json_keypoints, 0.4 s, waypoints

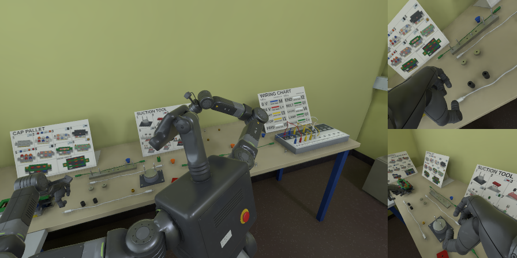R 426 -177 1064, 0 64 -77, 100 -1 0, 18, tips 17 24 106, 17 70 107, 6 44 74, -10 41 66, -22 39 60. L 610 316 864, 0 -1 -100, -86 50 0, 19, tips 17 -23 107, 17 -70 108, 6 -44 74, -10 -41 66, -21 -39 59. Base. Camera -246 332 1496, 64 -62 -46, -72 -69 -6
{"right": {"points": [425.8, -253.5, 1156.4, 407.2, -176.8, 1064.1, 445.5, -177.1, 1064.1], "thumb": [17.4, 23.8, 106.2], "index": [17.3, 70.5, 107.1], "middle": [6.2, 43.8, 74.2], "ring": [-9.7, 40.6, 65.9], "little": [-21.6, 39.4, 59.7]}, "left": {"points": [610.1, 317.5, 983.7, 593.2, 326.0, 863.6, 626.6, 306.5, 863.8], "thumb": [17.4, -23.2, 106.7], "index": [17.3, -70.1, 108.0], "middle": [6.4, -43.7, 74.1], "ring": [-9.6, -40.7, 65.7], "little": [-21.1, -38.9, 59.2]}, "base": [0.0, 0.0, 0.000]}

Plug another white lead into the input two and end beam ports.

{"right": {"points": [418.3, -272.4, 1161.5, 399.4, -195.8, 1069.1, 437.8, -196.1, 1069.0], "thumb": [17.3, 23.6, 106.2], "middle": [6.2, 43.2, 73.7], "ring": [-9.7, 40.6, 66.0], "little": [-21.5, 39.4, 59.7]}, "left": {"points": [624.5, 343.6, 954.0, 607.5, 352.6, 834.0, 640.8, 333.0, 834.0], "thumb": [17.3, -23.1, 106.7], "middle": [6.4, -43.7, 74.0], "little": [-20.9, -39.0, 59.3]}}
